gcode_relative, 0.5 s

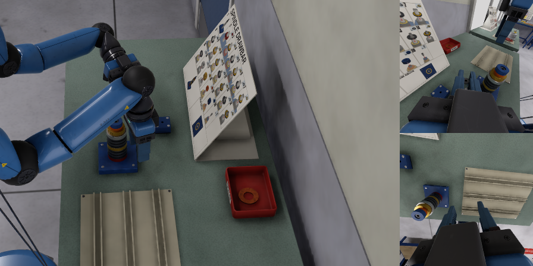R 506 21 1054, 0 1 -100, 28 -96 -1, 52. L 518 259 1019, 43 -83 -34, -89 -46 0, 14. Base. Camera 451 -1014 2175, 14 69 -71, 99 -13 6

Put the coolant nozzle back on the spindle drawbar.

T1 G91 G1 X11.1 Y-26.8 Z-2.2 A-0.1 B-0.2 C8.8 S51.7
T2 G91 G1 X0.0 Y0.0 Z0.0 A0.0 B0.0 C0.0 S0.4
